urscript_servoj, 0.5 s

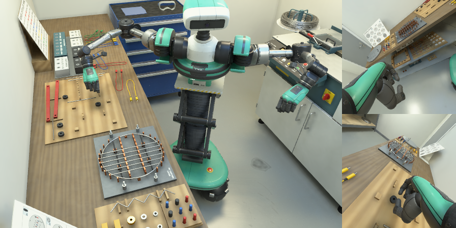R joints 91 126 -89 106 129 -66 -61, 276 -530 89, 1 9 -100, 84 54 5, 4, tips 18 33 106, 18 61 108, 6 43 74, -10 40 66, -21 39 60. L joints 89 106 -67 110 122 -75 -42, 370 421 195, 1 0 -100, -68 73 -1, 5, tips 18 -32 106, 18 -61 108, 6 -44 74, -10 -41 66, -22 -39 59. Torso joints 249. Base. Camera 1446 130 965, -76 -16 -63, -22 98 1
servoj([1.5827, 2.1961, -1.5585, 1.8454, 2.2523, -1.1476, -1.0662]) # right
rq_move(245) # right
set_thumb([0.018, 0.033, 0.106]) # right
set_index([0.018, 0.061, 0.108]) # right
set_middle([0.006, 0.043, 0.074]) # right
set_ring([-0.010, 0.040, 0.066]) # right
set_little([-0.021, 0.039, 0.060]) # right
servoj([1.5478, 1.8573, -1.1635, 1.9271, 2.1373, -1.3136, -0.7350]) # left
rq_move(242) # left
set_thumb([0.018, -0.032, 0.106]) # left
set_index([0.018, -0.061, 0.108]) # left
set_middle([0.006, -0.044, 0.074]) # left
set_ring([-0.010, -0.041, 0.066]) # left
set_little([-0.022, -0.039, 0.059]) # left
set_torso([0.249])
set_base([0.000, 0.000, 0.0000])

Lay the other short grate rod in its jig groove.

servoj([1.6118, 2.2961, -1.5813, 1.6015, 2.2827, -1.3578, -1.3565]) # right
rq_move(244) # right
set_middle([0.006, 0.044, 0.074]) # right
set_little([-0.021, 0.039, 0.059]) # right
servoj([1.5474, 1.8570, -1.1637, 1.9276, 2.1364, -1.3132, -0.7345]) # left
rq_move(240) # left
set_middle([0.006, -0.043, 0.074]) # left
set_ring([-0.010, -0.040, 0.065]) # left
set_little([-0.021, -0.040, 0.058]) # left
set_base([0.000, 0.000, -0.0001])
